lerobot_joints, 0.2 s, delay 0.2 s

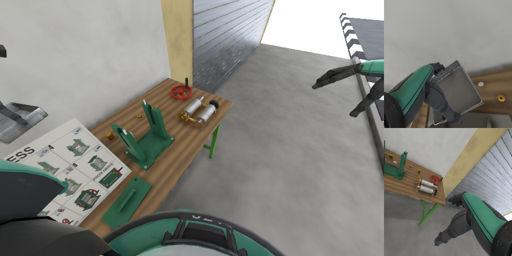R joints 22 75 0 103 108 -70 -28, 463 -340 341, 11 21 -97, 71 67 23, 96, tips 15 -12 123, 21 106 124, 4 106 125, -13 107 122, -28 104 102. L joints 41 128 -53 118 75 -72 95, 261 619 294, -2 -1 -100, -4 -100 1, 96, tips 14 21 118, 21 -116 117, 4 -116 120, -12 -116 116, -28 -109 99. Torso joints 341. Base. Head 10 48. Camera 94 14 573, 63 12 -77, 17 -98 -1
{"right_j1.pos": 21.9, "right_j2.pos": 75.1, "right_j3.pos": 0.5, "right_j4.pos": 102.8, "right_j5.pos": 107.5, "right_j6.pos": -70.4, "right_j7.pos": -28.4, "right_grip.pos": 100, "right_thumb_x.pos": 15.0, "right_thumb_y.pos": -12.0, "right_thumb_z.pos": 123.1, "right_index_x.pos": 21.1, "right_index_y.pos": 105.7, "right_index_z.pos": 124.2, "right_middle_x.pos": 4.0, "right_middle_y.pos": 106.3, "right_middle_z.pos": 125.3, "right_ring_x.pos": -12.5, "right_ring_y.pos": 106.7, "right_ring_z.pos": 121.6, "right_little_x.pos": -28.1, "right_little_y.pos": 104.4, "right_little_z.pos": 102.2, "left_j1.pos": 41.4, "left_j2.pos": 128.2, "left_j3.pos": -52.6, "left_j4.pos": 117.5, "left_j5.pos": 75.1, "left_j6.pos": -72.4, "left_j7.pos": 95.2, "left_grip.pos": 100, "left_thumb_x.pos": 14.3, "left_thumb_y.pos": 20.7, "left_thumb_z.pos": 117.9, "left_index_x.pos": 21.3, "left_index_y.pos": -116.0, "left_index_z.pos": 116.9, "left_middle_x.pos": 4.1, "left_middle_y.pos": -115.7, "left_middle_z.pos": 120.3, "left_ring_x.pos": -12.0, "left_ring_y.pos": -116.0, "left_ring_z.pos": 116.3, "left_little_x.pos": -28.1, "left_little_y.pos": -109.0, "left_little_z.pos": 99.1, "t1.pos": 341.0, "forward.pos": 0.0, "left.pos": 0.0, "turn_left.pos": 0.0, "pan.pos": 10.0, "tilt.pos": 48.1}

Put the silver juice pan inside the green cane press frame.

{"right_j1.pos": 21.8, "right_j2.pos": 75.1, "right_j3.pos": 0.6, "right_j4.pos": 102.8, "right_j5.pos": 107.6, "right_j6.pos": -70.4, "right_j7.pos": -28.5, "right_grip.pos": 100, "right_thumb_x.pos": 14.9, "right_thumb_y.pos": -11.9, "right_thumb_z.pos": 123.1, "right_index_x.pos": 21.1, "right_index_y.pos": 105.6, "right_index_z.pos": 124.3, "right_middle_x.pos": 3.9, "right_middle_y.pos": 106.2, "right_middle_z.pos": 125.3, "right_ring_x.pos": -12.6, "right_ring_y.pos": 106.7, "right_ring_z.pos": 121.6, "right_little_x.pos": -28.2, "right_little_y.pos": 104.3, "right_little_z.pos": 102.2, "left_j1.pos": 46.8, "left_j2.pos": 128.3, "left_j3.pos": -48.7, "left_j4.pos": 120.0, "left_j5.pos": 79.2, "left_j6.pos": -63.5, "left_j7.pos": 70.0, "left_grip.pos": 100, "left_thumb_x.pos": 13.3, "left_thumb_y.pos": -4.3, "left_thumb_z.pos": 123.9, "left_index_x.pos": 20.1, "left_index_y.pos": -105.8, "left_index_z.pos": 121.3, "left_middle_x.pos": 4.7, "left_middle_y.pos": -105.7, "left_middle_z.pos": 122.3, "left_ring_x.pos": -11.4, "left_ring_y.pos": -110.1, "left_ring_z.pos": 118.3, "left_little_x.pos": -28.1, "left_little_y.pos": -109.1, "left_little_z.pos": 99.3, "t1.pos": 341.0, "forward.pos": 0.0, "left.pos": 0.1, "turn_left.pos": 0.0, "pan.pos": 10.0, "tilt.pos": 48.0}
